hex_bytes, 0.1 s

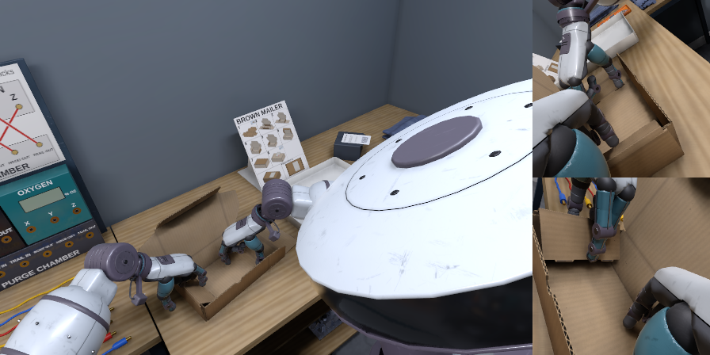R -139 786 693, 0 100 1, -99 0 10, 49, tips 20 11 153, 20 106 154, 9 54 91. L -282 758 565, -1 100 4, -72 2 -69, 48, tips 21 -14 153, 21 -112 154, 8 -52 92. Base. Camera 808, -5 57 82, 100 9 0

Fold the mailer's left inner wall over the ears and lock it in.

8008008008008008009A780080080080080080080080080080080080080080080097F800800800800800800800800800800800800
